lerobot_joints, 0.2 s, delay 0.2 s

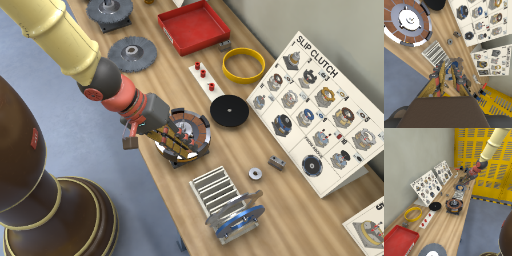R joints 14 17 29 111 0 -13 -90, 635 -144 263, 57 -14 -81, 79 -19 59, 16. Torso joints 383. Base. Camera 609 -535 962, 5 53 -84, 99 -10 0
{"j1.pos": 13.5, "j2.pos": 17.0, "j3.pos": 28.8, "j4.pos": 111.2, "j5.pos": -0.2, "j6.pos": -13.2, "j7.pos": -89.7, "grip.pos": 12, "t1.pos": 382.5, "forward.pos": 0.0, "left.pos": 0.0, "turn_left.pos": 0.0}

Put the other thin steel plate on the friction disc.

{"j1.pos": 14.1, "j2.pos": 21.6, "j3.pos": 26.8, "j4.pos": 105.0, "j5.pos": 12.2, "j6.pos": -3.1, "j7.pos": -100.9, "grip.pos": 12, "t1.pos": 402.7, "forward.pos": -0.2, "left.pos": -0.1, "turn_left.pos": 0.0}
